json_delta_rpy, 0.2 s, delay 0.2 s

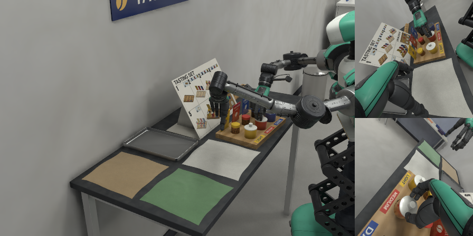R 434 -13 907, 1 0 -100, 38 93 0, 38, tips 15 20 125, 24 73 126, 7 73 125, -10 40 65, -22 39 58. L 595 307 1022, 0 0 -100, 0 100 0, 96, tips 15 12 123, 21 -106 124, 4 -106 125, -13 -107 122, -28 -104 102. Base. Camera 523 1688 1676, 16 -89 -42, -99 -17 -3

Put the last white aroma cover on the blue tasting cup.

{"right": {"position": {"x": 0.3, "y": 0.1, "z": 6.6}}}
